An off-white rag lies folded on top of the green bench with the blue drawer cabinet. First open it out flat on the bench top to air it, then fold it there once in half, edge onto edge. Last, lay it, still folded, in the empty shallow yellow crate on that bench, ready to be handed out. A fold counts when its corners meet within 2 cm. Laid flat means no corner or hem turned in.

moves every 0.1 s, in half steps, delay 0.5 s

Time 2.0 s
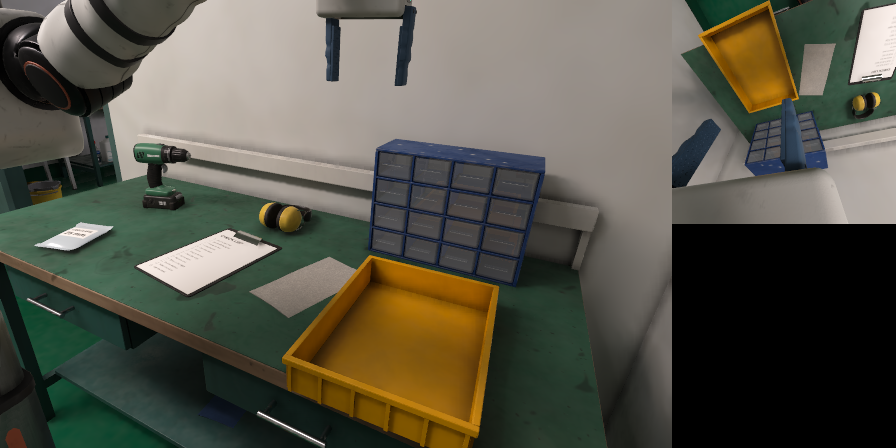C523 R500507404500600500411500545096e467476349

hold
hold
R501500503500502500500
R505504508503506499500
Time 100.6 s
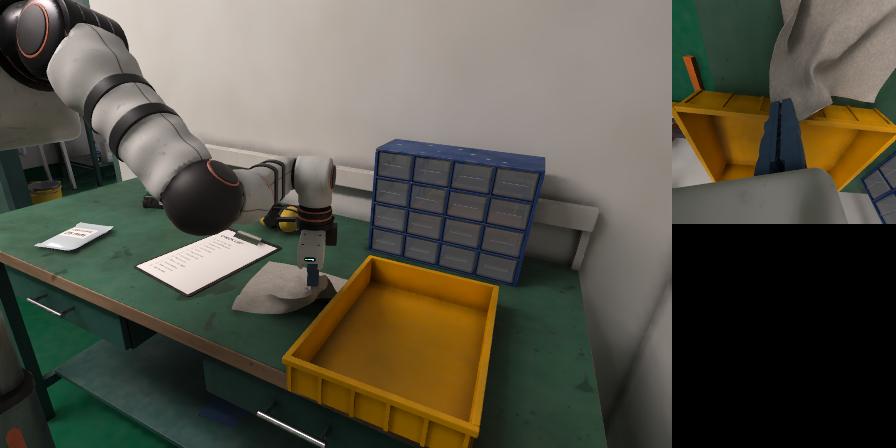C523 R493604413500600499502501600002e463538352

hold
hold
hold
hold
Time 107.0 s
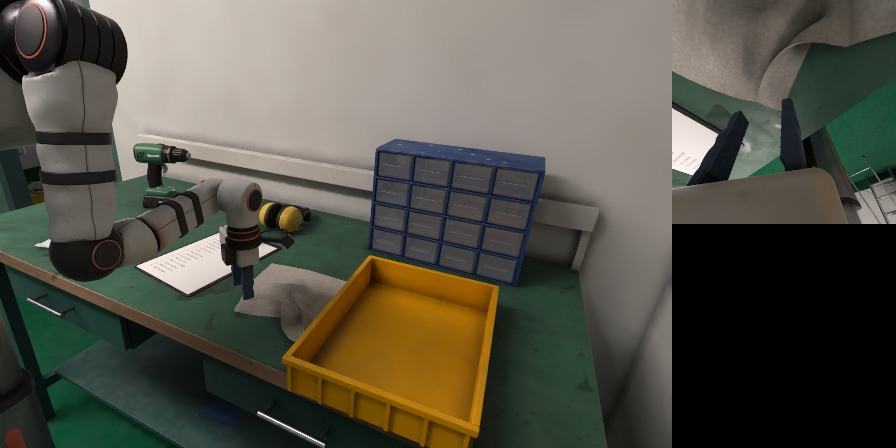C523 R457621421500600499554499416052e416565368

hold
hold
hold
hold
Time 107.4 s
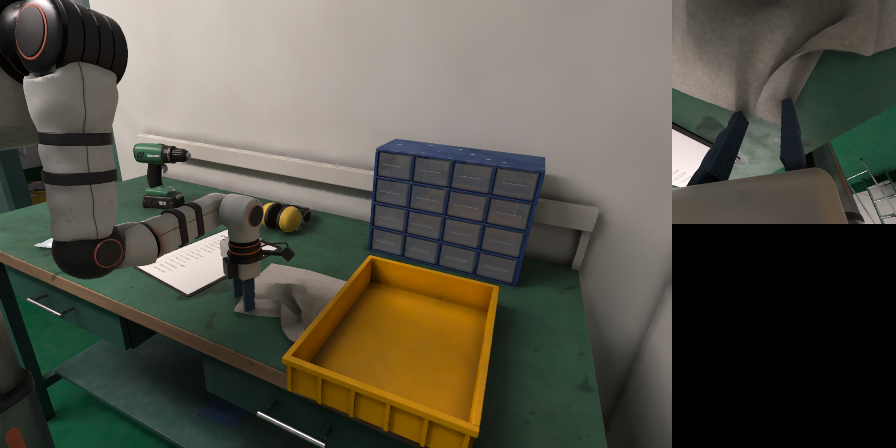C523 R457627422500600499555500417052e416565369

hold
R500502500
hold
R497500501
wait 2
R499502502498500499492
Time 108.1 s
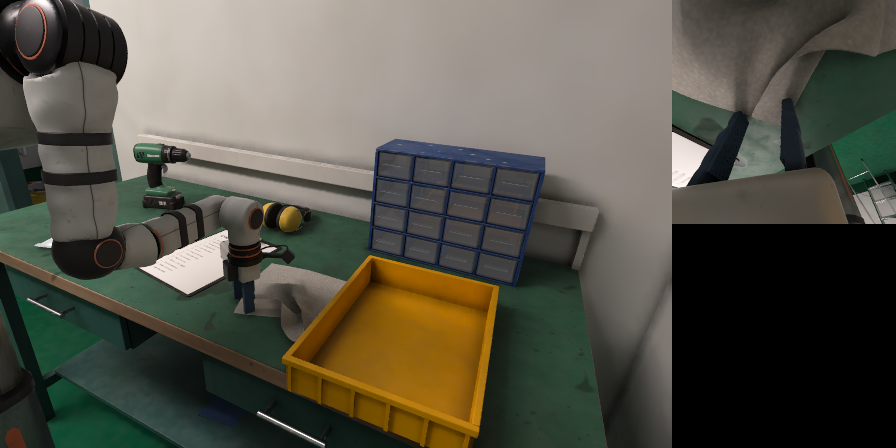C523 R457628422500600500555500417052e416565369

R499502502498500499482
hold
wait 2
R499500502500500500488
hold
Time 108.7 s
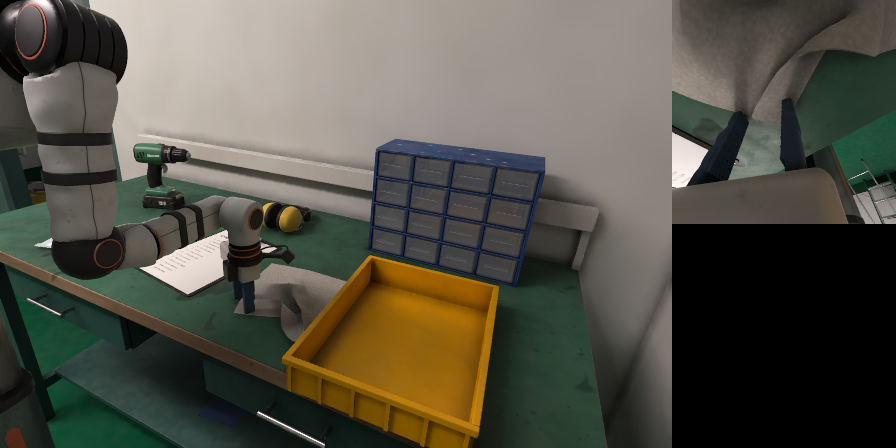C523 R457628422500600499555499417041e416565370

hold
hold
R499502502500500500488
hold
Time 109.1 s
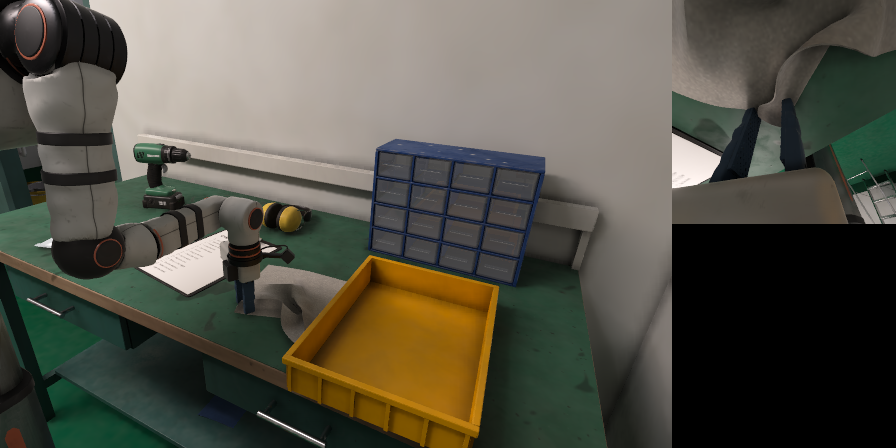C523 R457628422500600499555499417022e416565370

R497500501
hold
hold
R500500500500500500490
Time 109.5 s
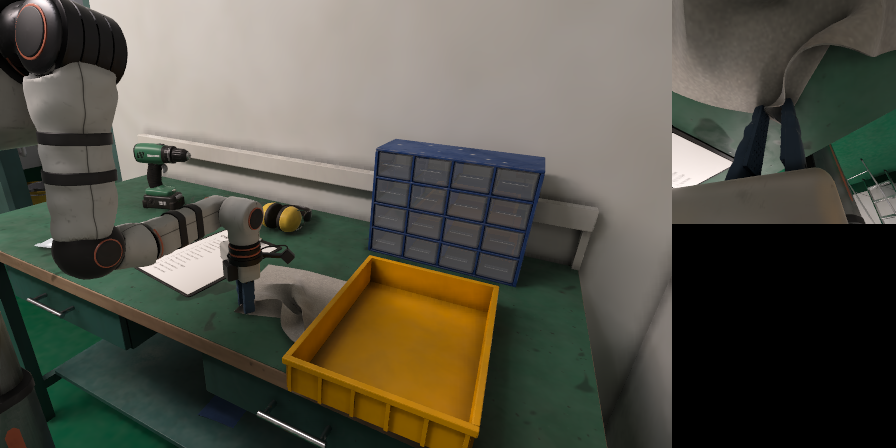C523 R457628422500600499555499417010e416565370

hold
R499502502
hold
hold
R491478499497520505500
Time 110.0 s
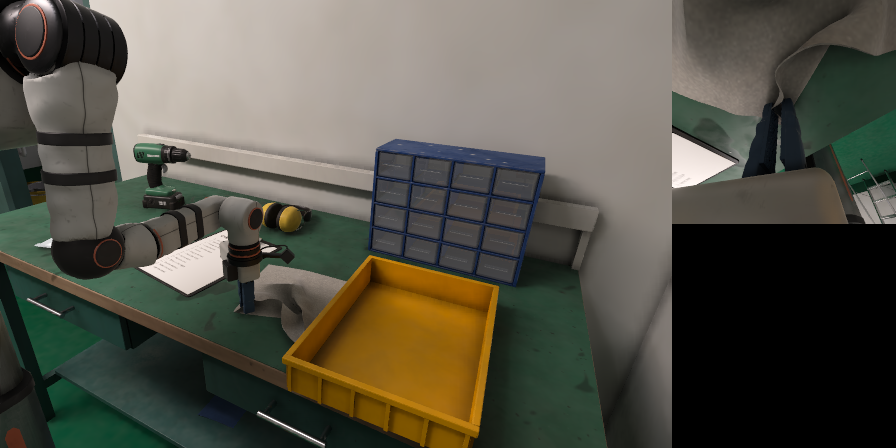C523 R457628422500600499555500417002e416565369

R483454497495544511500
R474446496495562516500
R465448495493572519500
R458456493492576521500
R450466493494580522500
